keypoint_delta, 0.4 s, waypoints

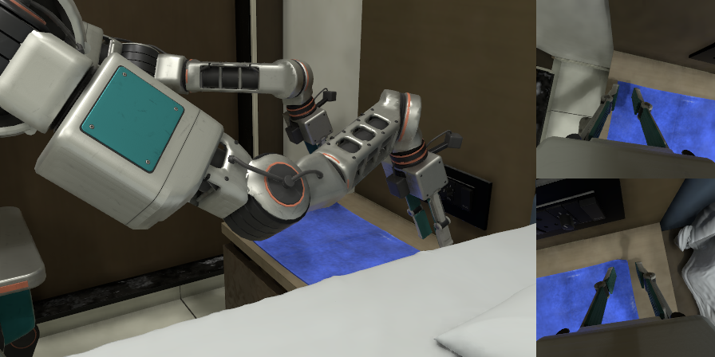R 305 503 1051, 36 91 19, 48 0 -88, 44. L 137 501 1367, 35 91 20, 48 0 -88, 30. Camera 588, 0 35 94, 100 1 0

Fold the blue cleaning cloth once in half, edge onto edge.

R506549521505502477484502517 L514542509491502504496502494
